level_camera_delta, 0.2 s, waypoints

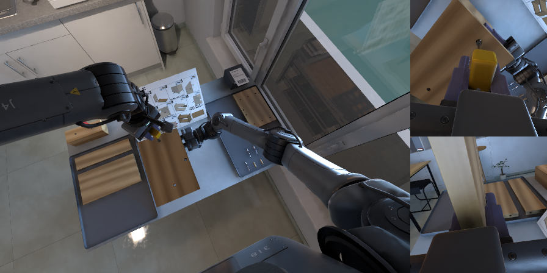R -159 753 213, -92 -2 -39, -39 0 92, 20. L -176 546 204, 0 100 1, 54 -1 84, 26. Base. Camera 960, 0 94 33, 100 0 0

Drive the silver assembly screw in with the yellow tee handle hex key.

R500500499501498499480 L500503497499504500475 B500500500
